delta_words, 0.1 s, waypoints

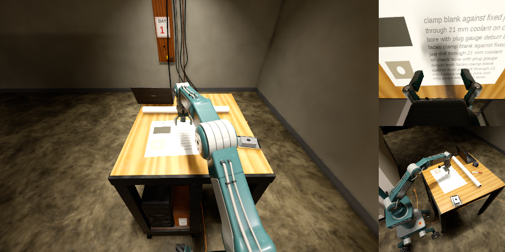R -30 496 624, 0 100 -1, 100 0 8, 70. Base. Head -1 39. Camera 579, 0 63 78, 100 0 0

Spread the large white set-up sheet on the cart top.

R right 5 down 50 away 5 tipaway 0 B500500500 E499500
